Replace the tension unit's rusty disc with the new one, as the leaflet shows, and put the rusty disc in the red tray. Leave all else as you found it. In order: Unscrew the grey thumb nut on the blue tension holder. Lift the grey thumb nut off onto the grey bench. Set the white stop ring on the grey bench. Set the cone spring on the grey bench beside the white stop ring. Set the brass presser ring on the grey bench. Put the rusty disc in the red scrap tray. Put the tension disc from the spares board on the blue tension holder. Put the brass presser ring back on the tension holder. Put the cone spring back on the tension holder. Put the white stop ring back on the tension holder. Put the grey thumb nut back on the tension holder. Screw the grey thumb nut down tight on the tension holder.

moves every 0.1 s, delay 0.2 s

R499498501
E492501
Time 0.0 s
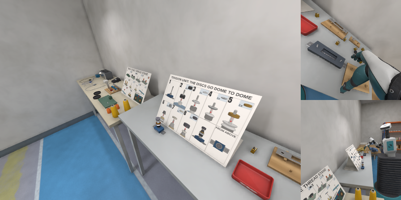C531 R594602232500600500580501560096t515488623i521606624m504606625r487607622l472604602e579590147 E553526

E470504
E439508
E405512
E377516
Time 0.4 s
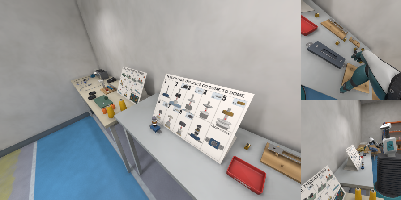C532 R594601238500600500576501565096t515488623i521606624m504606625r487607622l472604602e585589153 E549527

E357518
E351519
E355518
E372516
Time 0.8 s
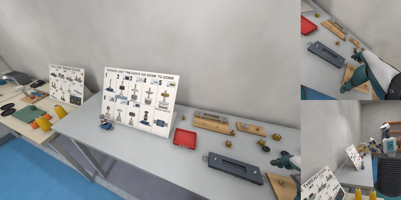C538 R578600286500600499535501594096t515488623i521606624m504606625r487607622l472604602e611588207 E520531

E399513
E435508
hold
hold
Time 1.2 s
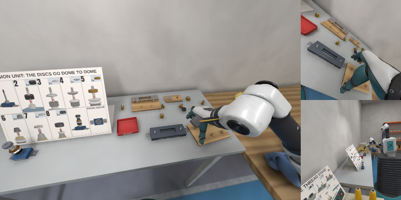C543 R540599321500600499484501599096t515488623i521606624m504606625r487607622l472604602e608587269 E489534

hold
hold
hold
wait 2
R498496499
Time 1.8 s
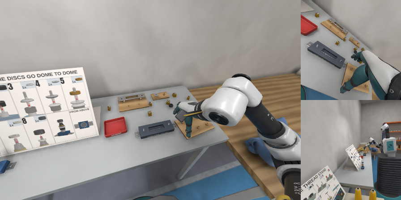C543 R533599325500600499476501597096t515488623i521606624m504606625r487607622l472604602e605587278 E485535

R498491498e502492497
R498485498501500500500e501487496
R499479499e500483494
R499476499e498483496
R499471499e496481498
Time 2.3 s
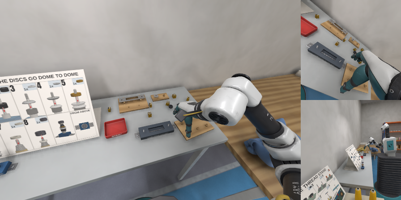C542 R533599325500600500476500597096t515488623i521606624m504606625r487607622l472604602e604588279 E485535

R498471499e495481499
R498471499e496480498
R498475499e498480496
R499476499e499479495
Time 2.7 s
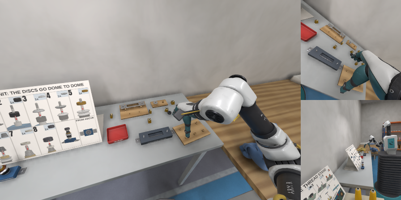C540 R532598330500600500476500597096t515488623i521606624m504606625r487607622l472604602e600591284 E485535

R499476499e499479496
R499477499e499480496
R498478499e499480496
R498477500e500479496
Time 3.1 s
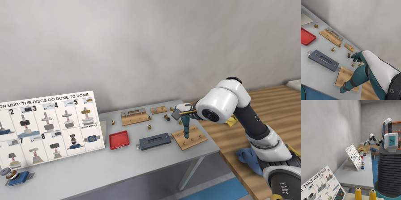C539 R531599334500600500476500597096t515488623i521606624m504606625r487607622l472604602e597594287 E485535

R498477500e500478495
R498475500e500477496
R498476499e501477496
R499477499e501477496
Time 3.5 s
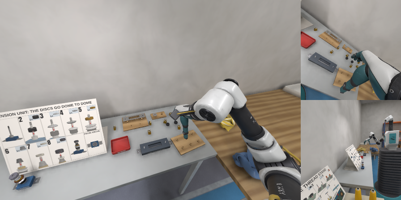C537 R530599337500600500476500597096t515488623i521606624m504606625r487607622l472604602e595597290 E485535

R499479499e502478496
R499479500e502479496
R498480500e501479496
R498479500e502478496
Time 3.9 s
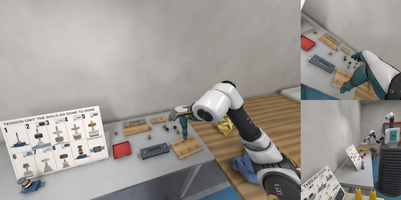C536 R529600339500600500476500597096t515488623i521606624m504606625r487607622l472604602e593598291 E485535

R498478499e502477496
R498479499e503477496
R498484499e504479494
R499489500e504484494
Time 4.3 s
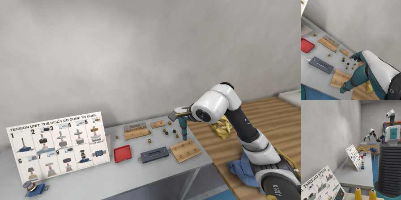C535 R529601341500600500476500597096t515488623i521606624m504606625r487607622l472604602e592599292 E485535

R499495500499500500500
hold
hold
hold
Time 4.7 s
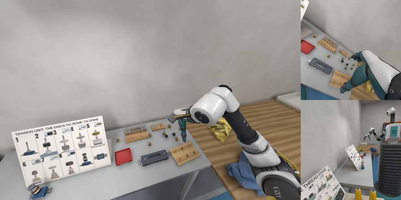C535 R529603341500600500476500597096t515488623i521606624m504606625r487607622l472604602e592600291 E485535

hold
hold
hold
R497498499
R494498498500499502500
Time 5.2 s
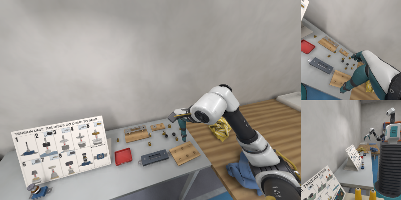C535 R529603341500600499476501597096t515488623i521606624m504606625r487607622l472604602e592600292 E485535

R491499497499499504500
R489499496499498506500
R487499495498498508500
R484499494497497510500
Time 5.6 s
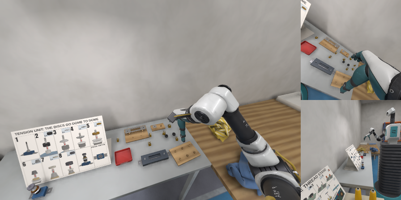C535 R527603341497600499475500597096t515488623i521606624m504606625r487607622l472604602e592601292 E485535

R481499493496497512500
R478498492496497514500
R476496490495498516500
R475494489494498518500
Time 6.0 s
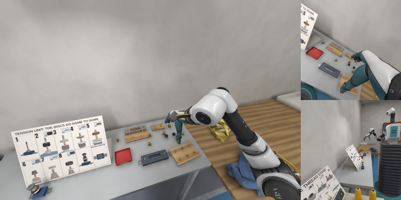C535 R521603339485599495471500596096t515488623i521606624m504606625r487607622l472604602e592602290 E485535

R474492488492498520500
R474489487491499521500
R473485486489500524500
R474482486487500526500
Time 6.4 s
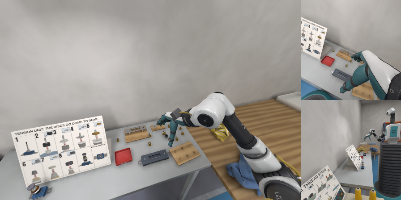C535 R511601334462592487468501595096t515488623i521606624m504606625r487607622l472604602e593603287 E485535

R476478488486501527500
R478474491484503528500
R481470493482504530500
R487467497480505532500
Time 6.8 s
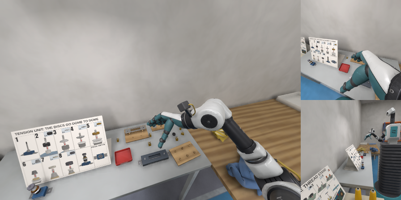C535 R500594329434570474467505594096t515488623i521606624m504606625r487607622l472604602e594605284 E485535

R493465503478507533500
R499463510475509534500
R505464516474510534500
R513466524472512535500
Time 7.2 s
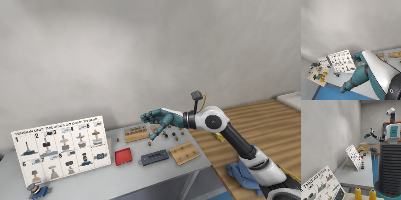C535 R494580327410527466470516594096t515488623i521606624m504606625r487607622l472604602e596607279 E485535

R521471532469514536500
R529477539468515536500
R534482539466515537500
R535484533463513541500
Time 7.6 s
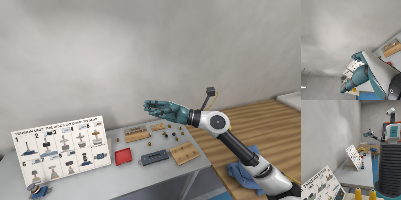C535 R499565337406471482472537589096t515488623i521606624m504606625r487607622l472604602e598608273 E485535

R536488528461511545500
R537496525461510547500
R534503519464507544500
R529506513467505542500
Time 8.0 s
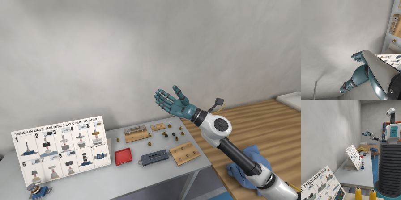C535 R515557352437426524459558570096t515488623i521606624m504606625r487607622l472604602e598610266 E485535

R524509508470503540500
R522511505472503540500
R521515503474503540500e493508486
R520518501475504540500e494506487
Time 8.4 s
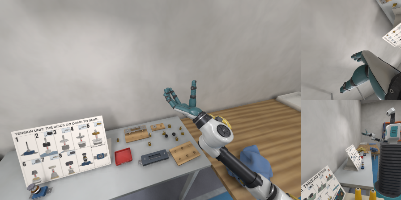C535 R531559360486423563430552548096t515488623i521606624m504606625r487607622l472604602e597613261 E485535

R521520501477505540500e494506489
R528522510478509542500
R537522520479514544500
R540524525480517544500
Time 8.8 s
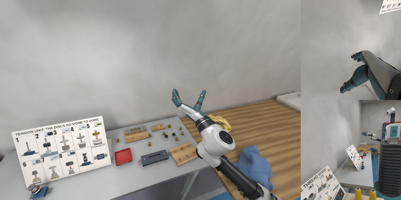C535 R542568361526453584410521539096t515488623i521606624m504606625r487607622l472604602e595616256 E485535

R535529523480518543500
R528533518480518542500
R519534513481517541500
R512533508483515538500
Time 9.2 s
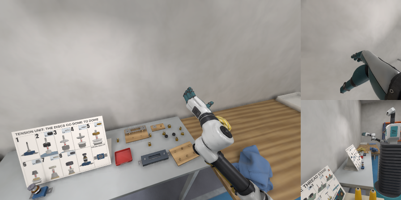C535 R559581369558503582420481557096t515488623i521606624m504606625r487607622l472604602e588621260 E485535

R506532505483515537500
R500531502483514534500
R495529500483513532500
R490526498484512529500
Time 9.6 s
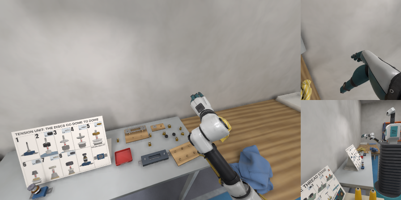C535 R566597372557554562452461579096t515488623i521606624m504606625r487607622l472604602e580626267 E485535

R487523497485512527500
R484520495485511524500
R483516494485510522500
R483513493486509519500
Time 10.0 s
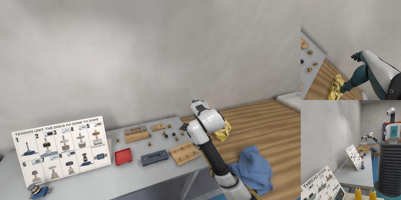C535 R562610371537585538482466592096t515488623i521606624m504606625r487607622l472604602e572627274 E485535

R483511493487508517500
R483508493488507514500
R484506493489506512500
R486503493491505509500
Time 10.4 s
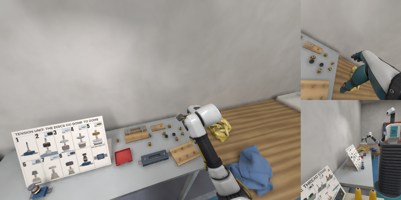C535 R555617367514597518502482598096t515488623i521606624m504606625r487607622l472604602e567628280 E485535

R490499494493502506500
R493496495495501503500
R495495496496500501500
R495496497497500500500
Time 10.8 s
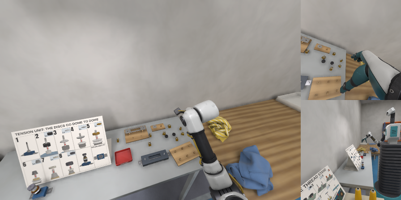C535 R549619365501600504510495599096t515488623i521606624m504606625r487607622l472604602e562628284 E485535

R496497498498499500500
R497498498
hold
hold
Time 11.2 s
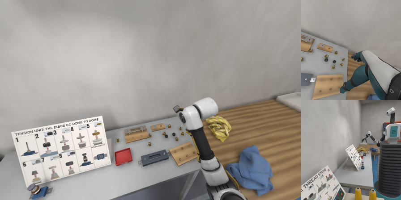C535 R548618363500600500510500599096t515488623i521606624m504606625r487607622l472604602e560627286 E485535

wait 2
R498498499
R497497499
hold
R498497499
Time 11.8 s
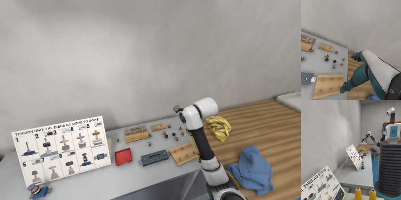C535 R548618363500600500510500599096t515488623i521606624m504606625r487607622l472604602e560627286 E485535

hold
hold
B499502500
B498506500
B495513500
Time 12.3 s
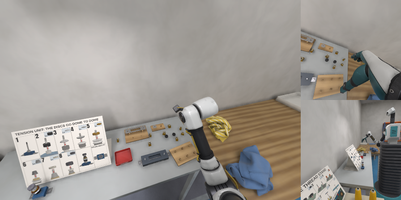C535 R547618363500600500510500600096t515488623i521606624m504606625r487607622l472604602e559627287 E485535

B492521500
B489528500
B487534500
B484539500
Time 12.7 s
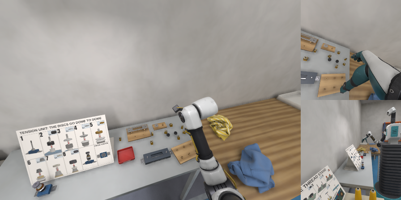C535 R546618362500600500510500600096t515488623i521606624m504606625r487607622l472604602e558627287 E485535

B483544500
B481549500
B480552500
B479554500
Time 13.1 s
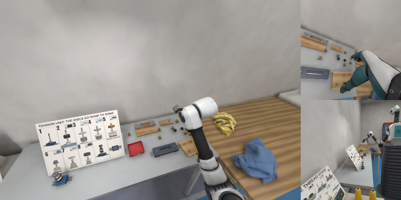C535 R547618363500600500510500600096t515488623i521606624m504606625r487607622l472604602e560627288 E485535

B478556500
B478556500
B478557500
B479554500
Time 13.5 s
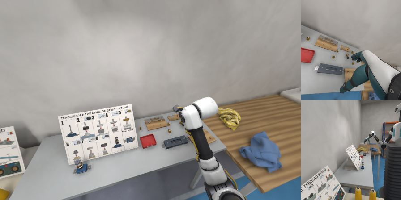C535 R547618363500600500510500600096t515488623i521606624m504606625r487607622l472604602e561627289 E485535

R500499500 B480552500
B481548500
B483544500
B485539500
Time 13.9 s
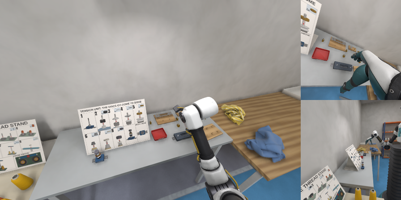C535 R548618363500600500510500599096t515488623i521606624m504606625r487607622l472604602e562627289 E485535

B487534500
B489527500
B492520500
B495512500
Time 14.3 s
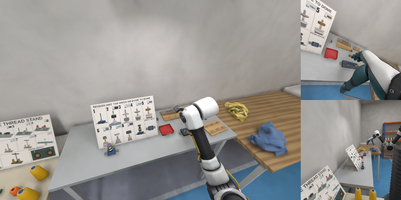C535 R548618363500600500510500599096t515488623i521606624m504606625r487607622l472604602e562627288 E485535

B498506500
B500501505
B500500514
B500499525
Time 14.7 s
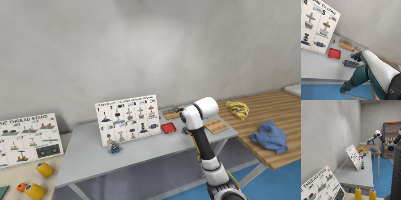C535 R548618363500600500510500599096t515488623i521606624m504606625r487607622l472604602e561627287 E485535

B500500536
B500500546
B500500556
B500500564
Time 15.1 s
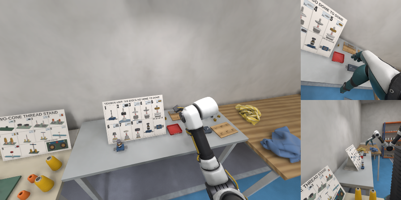C535 R547618363500600500510500600096t515488623i521606624m504606625r487607622l472604602e560627286 E485535

B500500570
B500500575
B500500578
B500500582
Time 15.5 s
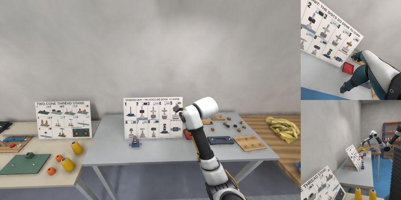C535 R547618363500600500510500599096t515488623i521606624m504606625r487607622l472604602e561627285 E485535

B500500582
B500500580
B500500576
B500500572
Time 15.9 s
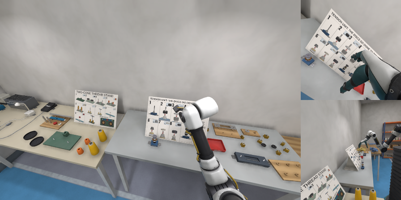C535 R547618363500600500510500600096t515488623i521606624m504606625r487607622l472604602e561627285 E485535

B500500565
B500500559
B500500551
B500500542
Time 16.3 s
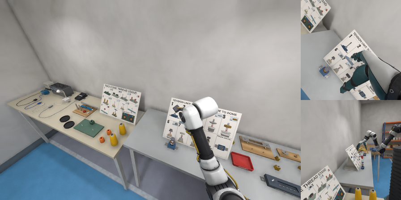C535 R547618363500600500510500599096t515488623i521606624m504606625r487607622l472604602e560627285 E485535

B500500530
B500500518
B500500508
hold
